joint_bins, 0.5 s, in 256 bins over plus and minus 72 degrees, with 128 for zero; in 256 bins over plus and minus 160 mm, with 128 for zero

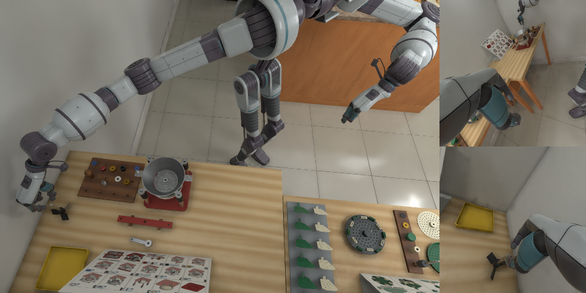R joints -39 47 83 54 61 -52 -7, -84 -1141 131, 2 -5 -100, 31 -95 6, 9, tips 21 37 153, 23 79 155, 9 54 92. L joints 77 52 -75 133 85 -60 -15, 414 23 225, -2 -2 -100, 2 100 -2, 23, tips 21 -28 153, 22 -88 154, 9 -54 93. Torso joints 544. Base. Camera 552 -855 1113, -36 34 -87, 64 77 3

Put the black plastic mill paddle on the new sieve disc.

131 128 125 124 128 131 126 20 128 128 128 128 128 128 128 128 128 128 128 128 128 128 128 128 50 128 128 128 128 128 128 128 128 128 128 128 128 128
